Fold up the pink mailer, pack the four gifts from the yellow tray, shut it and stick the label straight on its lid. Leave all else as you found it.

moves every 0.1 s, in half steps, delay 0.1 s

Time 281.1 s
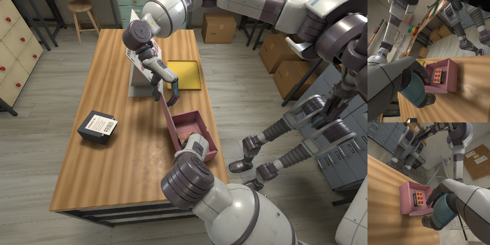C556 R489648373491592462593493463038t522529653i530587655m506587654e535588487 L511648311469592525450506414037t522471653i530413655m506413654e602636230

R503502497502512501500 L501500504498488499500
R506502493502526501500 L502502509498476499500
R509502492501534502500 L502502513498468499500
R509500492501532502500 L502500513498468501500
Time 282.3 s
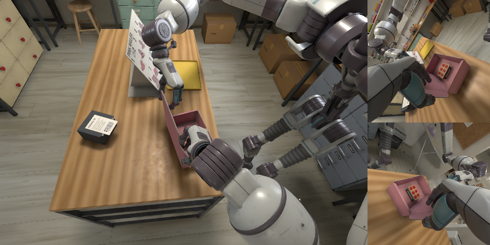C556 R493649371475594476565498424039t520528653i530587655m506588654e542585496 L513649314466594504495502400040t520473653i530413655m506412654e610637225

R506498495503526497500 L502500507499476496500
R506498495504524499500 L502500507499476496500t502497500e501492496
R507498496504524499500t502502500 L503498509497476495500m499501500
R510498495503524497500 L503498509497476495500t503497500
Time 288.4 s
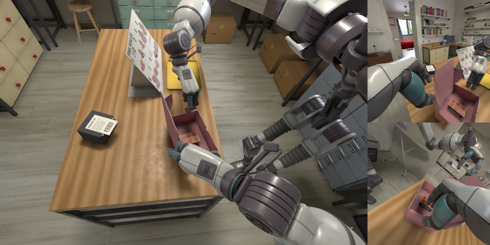C556 R516661379500600490533491406038t521529654i530587655m506587655e551586506 L515627304495582557597519482038t521471653i530413655m506412654e633639216

R506524500499500496500 L490488497525472487500
R505520497501498496500 L490490497525472487500
R503516497 L490490499525472487500
R501512496 L489490503523472486500
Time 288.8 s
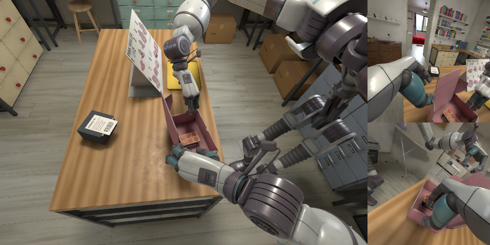C556 R518666379503599490533490406038t521529654i530587655m506587655e550587505 L513625304490571570599510504038t521471653i530413655m506412654e635641217

L485490516522472488500
L480492532522472488500
L478496539520476489500
L481498536515482492500
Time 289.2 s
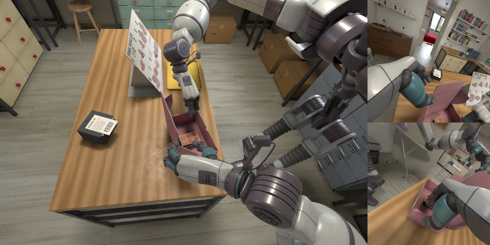C556 R518667378504599491534490406038t521529654i530587655m506587655e550588505 L510622307482560578597499524038t521471653i530413655m506412654e634645220

R500500500 L486498525510488495500
L492498514507492496500
hold
L499498502
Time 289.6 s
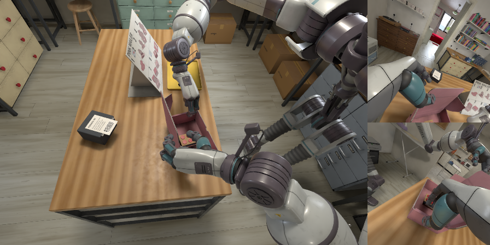C556 R518667378504599490534490406038t521529654i530587655m506587655e550588505 L507622313477554581594492533038t521471653i530413655m506412654e629649224

L500500500500498500500
hold
hold
hold
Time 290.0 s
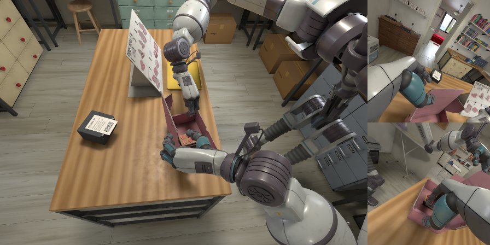C556 R518667378504599490534490406038t521529654i530587655m506587655e550588505 L506621313476554581594491534038t521471653i530413655m506412654e629650224

R501514498 L494508513
R499528498 L489518528499502502500
R498538499500502500500 L487526538
R497538503 L487526538
R501538502 L490522534
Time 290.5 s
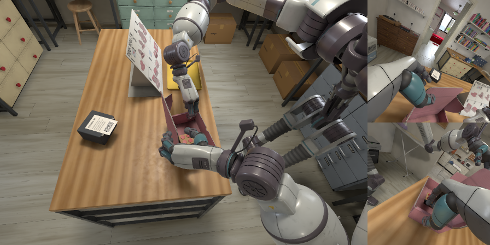C556 R518672378504599491533490406038t521529654i530587655m506587655e549589504 L505624317476554581594492533038t521471653i530413655m506412654e626652227

R502532501 L493520531
R502520499 L497514518
hold
hold
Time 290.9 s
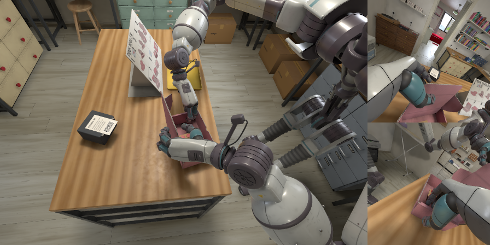C556 R518678378504599490533490406038t521529654i530587655m506587655e549592503 L503628323476554581594492533038t521471653i530413655m506412654e624656231

L502500501
R500500500
Rt500505500i500496500m500496500 Lt500497500i500503500m500503500
Rt500506500i500494500m500495500 Lt500495500i500505500m500505500
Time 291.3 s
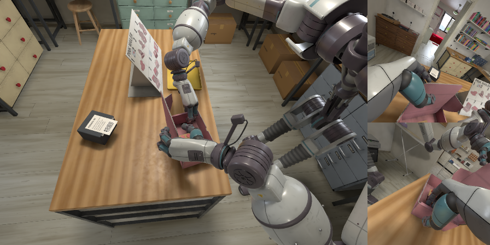C556 R518678378503599490533490406037t521529654i530587655m506587655e549592503 L503629323476554581594492533038t521471653i530413655m506413654e624656231

Rt500506500i500494500m500495500 Li500505500m500505500
Rt500505500i500494500m500495500 Lt500496500i500505500m500505500
Rt500505500i500494500m500495500 Lt500496500i500505500m500505500
Rt500505500i500494500m500495500 Li500505500m500505500
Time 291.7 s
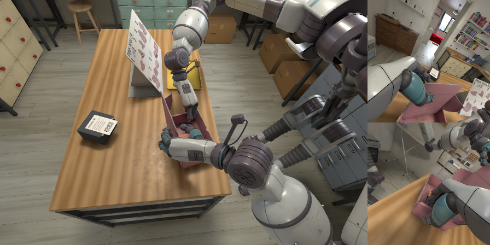C556 R518678378503599490533490406022t522537654i530579655m506580655e549592503 L503628323476554581594492533025t521465653i530420655m506419654e624656231

Rt500505500i500494500m500495500 Lt500496500i500505500m500505500
Rt500505500i500494500m500495500 Lt500496500i500505500m500505500
Rt500505500i500493500m500494500 Lt500496500i500505500m500505500
Rt499505500i500493500m500494500 Lt500496500i500505500m500505500
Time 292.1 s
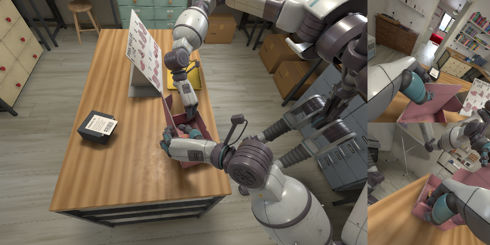C556 R518678378503599490533490406009t522543654i530572655m506574655e549592503 L503628323476554581594492533014t522461653i530426655m506426655e624656231

Rt499500499i500498499m500494499 Lt500496500i500506500m500505500
Rt500507498i500494498m500498499 Lt500496500i500506500m500505500
Rt502519494i500487495m500496497 Lt500496500i500506500m500505500
Rt503529489i499481492m501493496 Lt500495500m500504500
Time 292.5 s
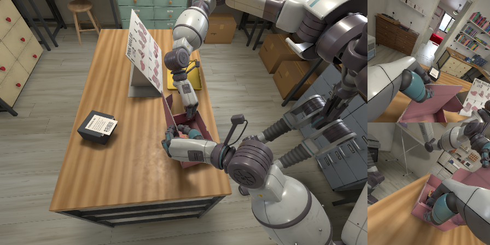C556 R518678378503599490533490406006t521543654i530569655m506570655e548592503 L503629323476554581594492533003t522456653i530433655m506432655e624656231

Rt503531487i499479491m501491496 Lt499500500m500501500
Lt501490497i500508497m500503498
Lt502479492i499515493m500506496
Rt503530488 Lt503471488i499519491m501509495
hold
